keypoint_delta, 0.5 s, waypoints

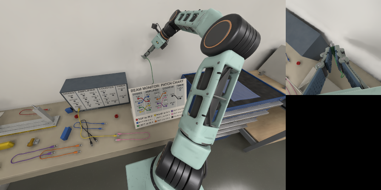R 20 325 706, -55 78 30, 46 -2 89, 10. Base. Head -14 46. Camera 706, 0 72 70, 100 0 0

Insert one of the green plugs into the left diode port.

R488363480511485555510485530 B500500500 E500500
